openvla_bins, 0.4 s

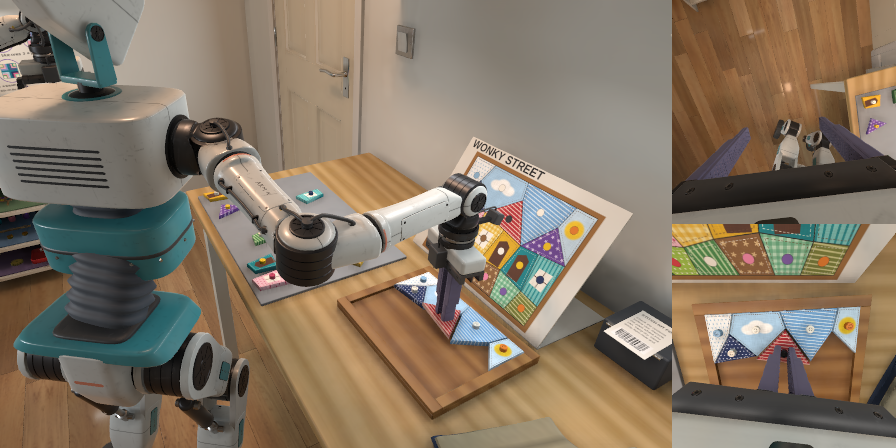R 216 172 924, 0 86 52, 30 49 -82, 13. L -686 -252 1202, 0 85 52, 93 -19 32, 128. Base. Camera 1451, 0 -86 -52

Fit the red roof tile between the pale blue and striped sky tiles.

128 132 130 128 128 128 0 128 128 128 128 128 128 255 128 128 128
